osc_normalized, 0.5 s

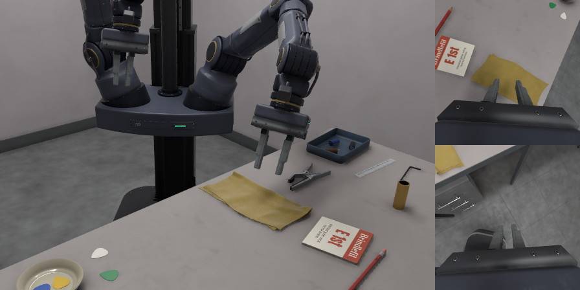R 449 -54 945, 33 -6 -94, 32 -93 17, 18. L 684 302 846, 40 -23 -89, -35 -93 8, 35. Camera 1516 212 1278, -91 -2 -42, -4 100 3

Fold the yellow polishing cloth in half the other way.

[-0.007, -0.027, 0.013, 0.012, 0.002, -0.018, 0.68, -0.032, -0.123, 0.047, 0.181, 0.109, -0.503, 0.28]
